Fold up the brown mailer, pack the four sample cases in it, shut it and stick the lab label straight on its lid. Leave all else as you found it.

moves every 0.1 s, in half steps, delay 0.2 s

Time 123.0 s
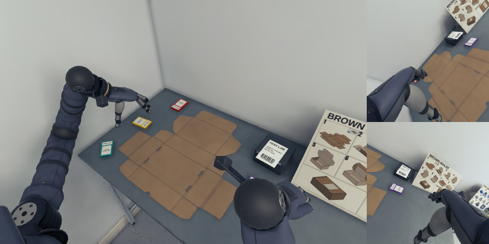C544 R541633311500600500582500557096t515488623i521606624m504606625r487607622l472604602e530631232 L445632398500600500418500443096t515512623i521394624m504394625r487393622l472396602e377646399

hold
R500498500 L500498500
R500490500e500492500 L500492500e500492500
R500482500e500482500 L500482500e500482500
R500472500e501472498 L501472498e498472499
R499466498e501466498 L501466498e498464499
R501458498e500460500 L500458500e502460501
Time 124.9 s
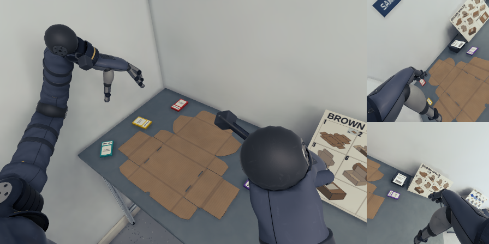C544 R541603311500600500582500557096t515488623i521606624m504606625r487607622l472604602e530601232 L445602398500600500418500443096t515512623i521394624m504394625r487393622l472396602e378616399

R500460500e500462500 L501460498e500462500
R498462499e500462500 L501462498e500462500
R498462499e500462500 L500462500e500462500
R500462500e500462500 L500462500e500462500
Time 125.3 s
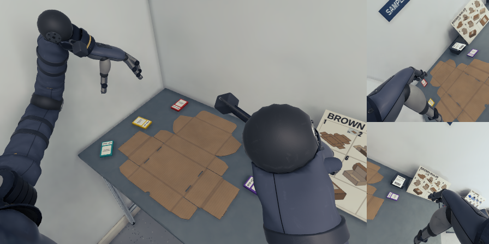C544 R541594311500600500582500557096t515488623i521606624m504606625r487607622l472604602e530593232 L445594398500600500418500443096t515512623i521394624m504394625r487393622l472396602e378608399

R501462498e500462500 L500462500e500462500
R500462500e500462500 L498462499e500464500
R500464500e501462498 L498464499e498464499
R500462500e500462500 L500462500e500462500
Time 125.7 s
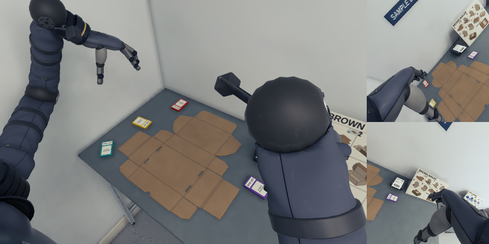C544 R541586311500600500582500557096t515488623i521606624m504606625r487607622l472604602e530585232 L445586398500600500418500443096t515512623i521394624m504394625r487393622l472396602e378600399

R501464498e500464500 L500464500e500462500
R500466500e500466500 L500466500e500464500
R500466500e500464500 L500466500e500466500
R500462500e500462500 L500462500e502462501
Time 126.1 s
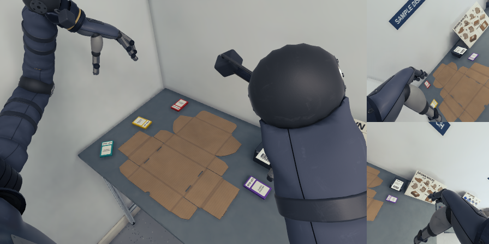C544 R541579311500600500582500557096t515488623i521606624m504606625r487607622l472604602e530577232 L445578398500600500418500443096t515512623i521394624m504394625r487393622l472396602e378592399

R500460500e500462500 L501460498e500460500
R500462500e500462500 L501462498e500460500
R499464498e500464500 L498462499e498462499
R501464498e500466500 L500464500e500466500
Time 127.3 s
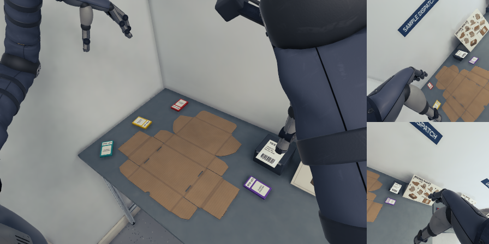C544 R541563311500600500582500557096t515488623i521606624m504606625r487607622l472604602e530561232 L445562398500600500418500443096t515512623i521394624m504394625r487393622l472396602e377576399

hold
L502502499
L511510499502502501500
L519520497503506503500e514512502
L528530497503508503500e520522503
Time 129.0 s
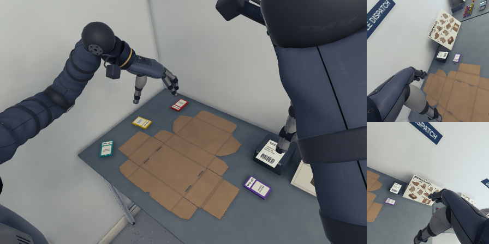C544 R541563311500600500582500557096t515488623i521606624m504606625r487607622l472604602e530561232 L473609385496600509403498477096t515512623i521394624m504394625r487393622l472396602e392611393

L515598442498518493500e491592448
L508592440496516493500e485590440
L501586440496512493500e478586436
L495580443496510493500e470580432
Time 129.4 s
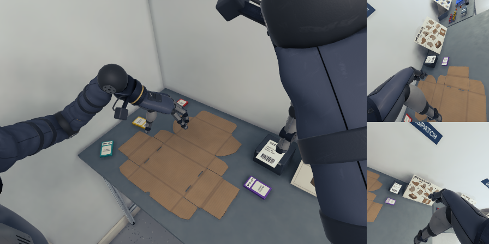C544 R542563311500600500582500557096t515488623i521606624m504606625r487607622l472604602e530561232 L477630373502600507400502491096t515512623i521394624m504394625r487393622l472396602e391630383

L490574446496508493500e465572429
L485566448496504493500e462564426
L481558454496502493500e459554427
L480550459496502493500e457546429
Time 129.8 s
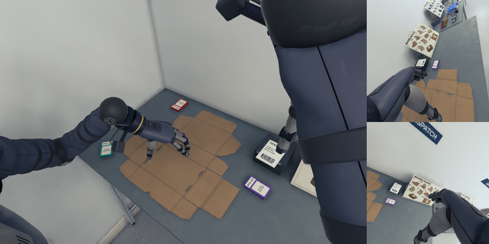C544 R541563311500600500582500557096t515488623i521606624m504606625r487607622l472604602e530561232 L475646361508600503400508496096t515512623i521394624m504394625r487393622l472396602e384646367

L476544465497500495500e458538431
L477538469499498496500e461530436
L478532473499496496500e463522443
L478526480e468516450
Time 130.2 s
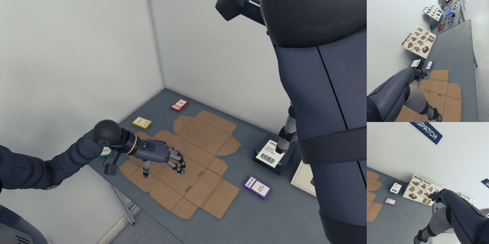C544 R541563311500600500582500557096t515488623i521606624m504606625r487607622l472604602e530561232 L471655353512599501401512496096t515512623i521394624m504394625r487393622l472396602e375654353

L481522485498498499500e474512458
L485516488500498500500e480508468
L488510491e485506477
L493506494500498500500
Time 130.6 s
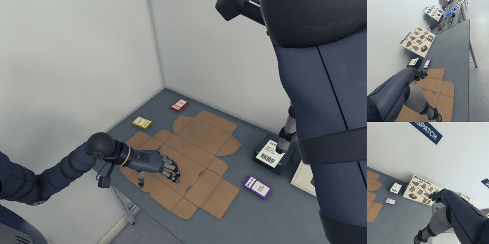C544 R541563311500600500582500557096t515488623i521606624m504606625r487607622l472604602e530561232 L467660349514599501401514494096t515512623i521394624m504394625r487393622l472396602e369657344

hold
hold
hold
B500500498
B502500488
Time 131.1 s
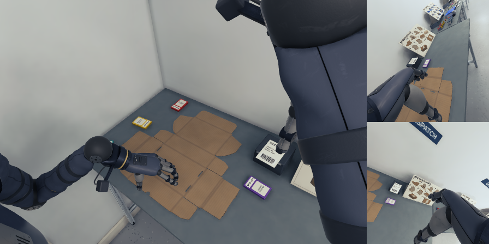C544 R541563311500600500582500557096t515488623i521606624m504606625r487607622l472604602e530561232 L466661349514599501401514493096t515512623i521394624m504394625r487393622l472396602e368657342

B505500471
R503500497 L502500499 B509500455
B511499442
R506502493 B512499434
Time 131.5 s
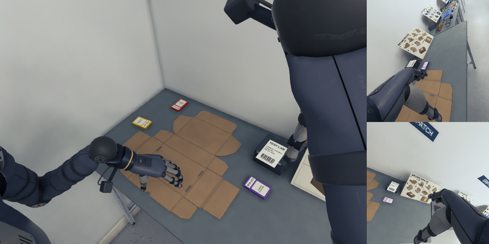C544 R546562302500600500586500551096t515488623i521606624m504606625r487607622l472604602e529561224 L473661345514599500401514500096t515512623i521394624m504394625r487393622l472396602e376657345

L503500497 B513499430
B513499431
B512499435
B510499444
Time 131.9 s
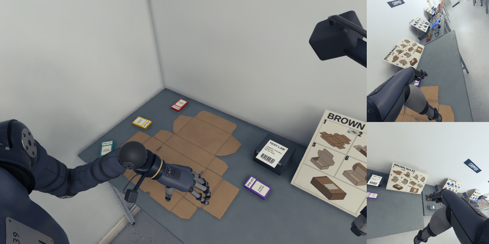C544 R557563274500600500595500533096t515488623i521606624m504606625r487607622l472604602e524561201 L494661331513599497403513520096t515512623i521394624m504394625r487393622l472396602e398657352

R499500502 B508500457
B505500473
R497498505 L497498503 B503500491
R496498507 L497498505 B508500510
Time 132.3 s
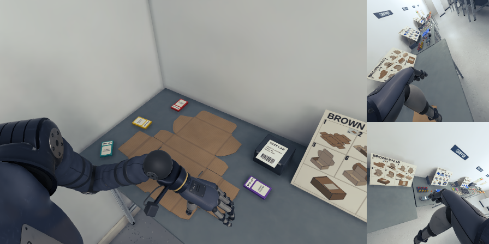C544 R560563255500600500598500520096t515488623i521606624m504606625r487607622l472604602e518561188 L506661320513599496406513533096t515512623i521394624m504394625r487393622l472396602e413657353

L497500505 B519500529
R506502508 B530501546
L509506506 B539502559
R514506510 B545503565
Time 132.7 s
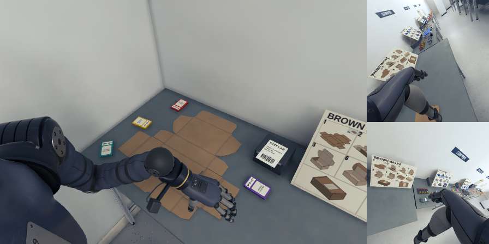C544 R565562267501600500596499526096t515488623i521606624m504606625r487607622l472604602e530561197 L507660328514599497405514526096t515512623i521394624m504394625r487393622l472396602e414657355

R504502507 L503502505 B545503565
B541502559
B534502548
B523501533
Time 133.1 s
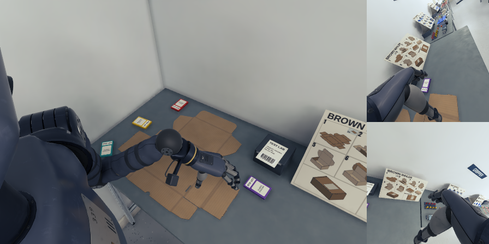C544 R583563303499600500590501544096t515488623i521606624m504606625r487607622l472604602e558561226 L513661351513599499401513508096t515512623i521394624m504394625r487393622l472396602e414657359

R496496491 B511500516
R495496488 L498496493 B501500508
R493496488 B494500517
B490500532
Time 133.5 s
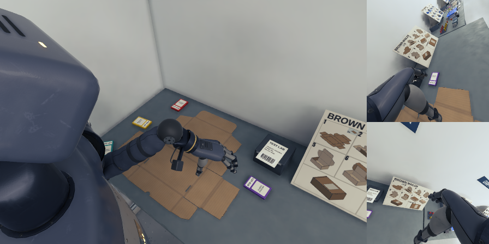C544 R586563315500600500587501550096t515488623i521606624m504606625r487607622l472604602e567561237 L513661359513599499401513501096t515512623i521394624m504394625r487393622l472396602e414657360

R495498505 B487500546
L497502505 B484499557
R498500508 B482499567
B480499573
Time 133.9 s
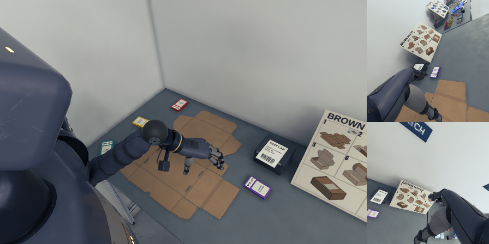C544 R575563329500600500580500560096t515488623i521606624m504606625r487607622l472604602e566561249 L498661363513599501402513489096t515512623i521394624m504394625r487393622l472396602e400657353

L497498497 B479499575
B479499576
B480499574
B481499569
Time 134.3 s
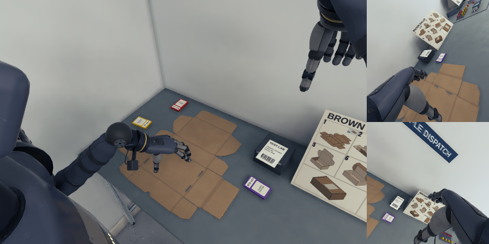C544 R552563351500600500565500576096t515488623i521606624m504606625r487607622l472604602e562561272 L470661368513599504406514468096t515512623i521394624m504394625r487393622l472396602e377657336

B483499561
B486499550
L502498499 B489500538
R505500497 B493500523
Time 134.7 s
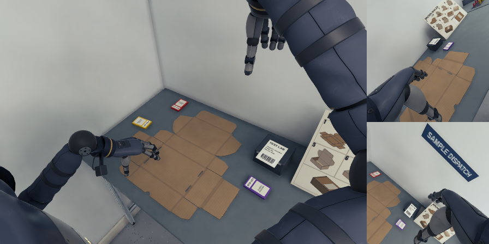C544 R531563366500600500550500587096t515488623i521606624m504606625r487607622l472604602e555561289 L446661367512599507414514451096t515512623i521394624m504394625r487393622l472396602e361657319

B497500510
R506502500 L506502502
hold
L502500501
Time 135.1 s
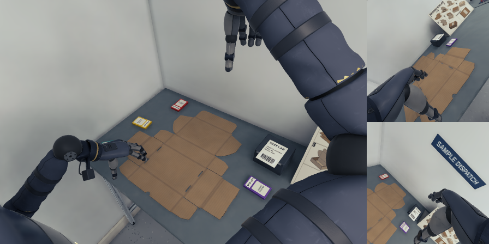C544 R525563368500600500546500589096t515488623i521606624m504606625r487607622l472604602e553561293 L441661366512599507416514447096t515512623i521394624m504394625r487393622l472396602e358657315

hold
hold
Lm500501500
Li498500500m500515500r500508501l500501501
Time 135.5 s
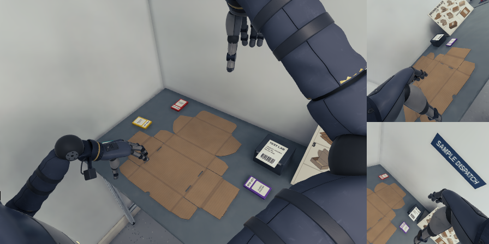C544 R526563368500600500546500589096t515488623i521606624m504606625r487607622l472604602e553561293 L442661367512599507416514448096t515512623i521394624m504394625r487393622l472396602e358657315

Li496500500m500547485r500538496l502520507
Li495500500m501555465r502563471l505552498
Lm502540454r502552451l507562471
Li498500500m502516465r502525452l505540452
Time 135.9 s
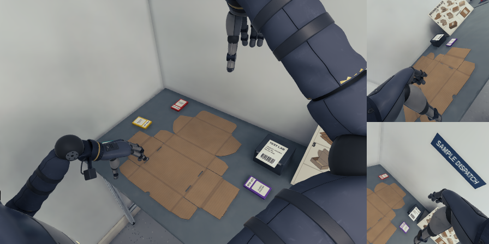C544 R526563368500600500546500589096t515488623i521606624m504606625r487607622l472604602e553561293 L442661367512599507416514448080t515512623i517394624m504440609r487435615l474422609e358657315

Lr501504474l502512464
Ll500499483
hold
R498500501 Lr500500499
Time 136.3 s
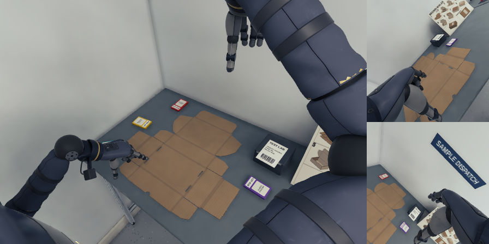C544 R526563368500600500546500589096t515488623i521606624m504606625r487607622l472604602e553561293 L442661367512599507416514448072t515512623i515395624m506456575r490460568l479461562e358657315

R493504502499498502500 Lr500500499
R488512505500498508500
R481522509498496514500e502510501
R472530511497494520500e502510501 L500500500
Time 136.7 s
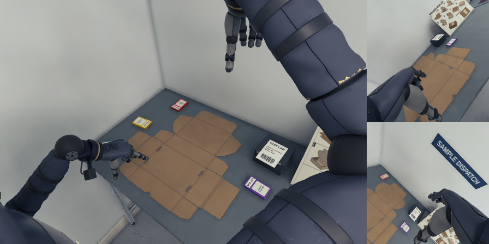C544 R524564369498600500545501589096t515488623i521606624m504606625r487607622l472604602e553562293 L442661367512599507416514448072t515512623i515394624m506456575r490460567l478461560e358657315

R463534513497494528500e504516501
R453540514495496536500e503522503
R443546514493496542500e503526505
R434548514492496547500e503532505
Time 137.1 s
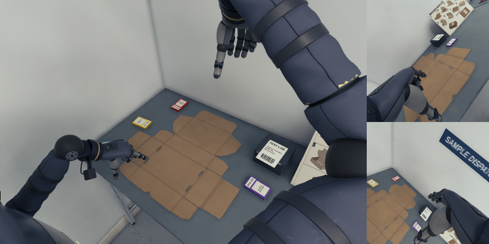C544 R516571372478598496540512591096t515488623i521606624m504606625r487607622l472604602e553565294 L442661367512599507416514448072t515512623i515394624m506456575r490460567l478461560e358657315

R429546512489498555500e503532505
R423542509485502562500e503536503
R419534508482506570500e504538501
R417526507476510576500e501546504
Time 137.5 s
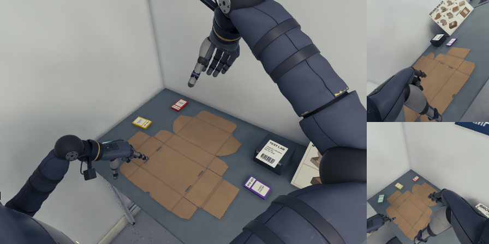C544 R499580374443581488530534589096t515488623i521606624m504606625r487607622l472604602e554572295 L442661367512599507416514448072t515512623i515394624m506456575r490460567l478461560e358657315

R421518508470514581500e501552504
R429508512465518586500e499554502
R439496519457524590500e501550496
R451490528450528594500e499552496
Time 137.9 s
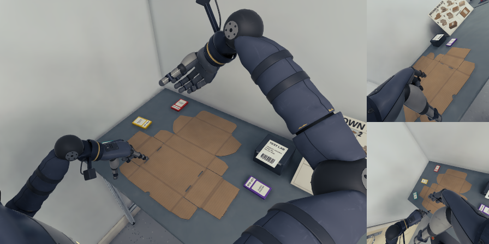C544 R481582376407533484509564577096t515488623i521606624m504606625r487607622l472604602e554582295 L442661367512599507416514448072t515512623i515394624m506456575r490460567l478461560e358657315

R466486541443532599500e494562498
R481488555433534602500e490564499
R494498569425536604500e483570502
R510516579418538606500e479574503
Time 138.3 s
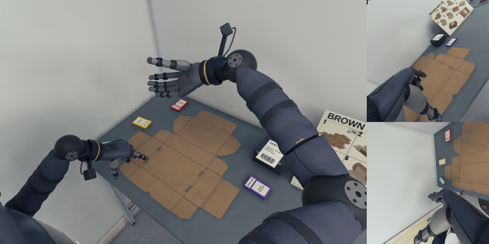C544 R473577385408461507469583547096t515488623i521606624m504606625r487607622l472604602e553594295 L442661367512599507416514448072t515512623i515394624m506456575r490460567l478461560e358657315

R523546585409538608500e476576498
R534586583401536606500e472576497
R536626576396536603500e469576494
R532662558393534600500e466576489
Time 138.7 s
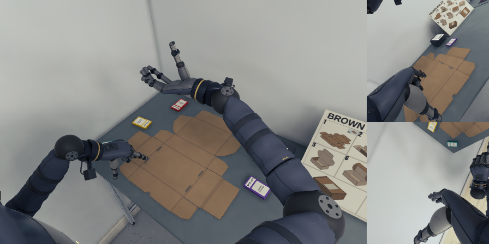C544 R480585404464433565419557514096t515488623i521606624m504606625r487607622l472604602e547609296 L442661367512599507416514448072t515512623i515394624m506456575r490460567l478461560e358657315

R517692536389532597500
R500710508389532592500
R486708482391532585500
R482686466398532574500e464552488
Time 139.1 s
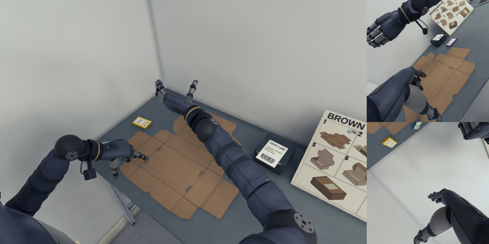C544 R486626414514497599401499514096t515488623i521606624m504606625r487607622l472604602e540624293 L442661367512599507416514448072t515512623i515394624m506456575r490460567l478461560e358657315

R489654464408536565500e463544492
R498618470421538556500e465534501
R512584478434542547500e467524506
R523562485444544539500e469518508
